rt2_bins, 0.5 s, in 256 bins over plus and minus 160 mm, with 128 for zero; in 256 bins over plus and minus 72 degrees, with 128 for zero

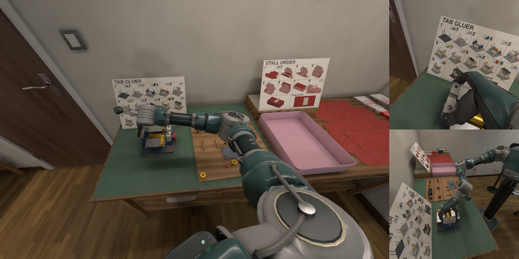R 665 -34 128, 18 38 -91, 90 -43 0, 75, tips 16 2 125, 24 93 125, 6 93 125, -11 43 56, -22 42 51. Base. Head -30 47. Camera 123 -43 620, 59 -34 -73, -50 -86 0

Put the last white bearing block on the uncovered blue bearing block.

0 128 127 106 139 123 128 93 127 124 128 128 130 128 128 129 128 128 128 128 128 128 128 128 128 128 128 128
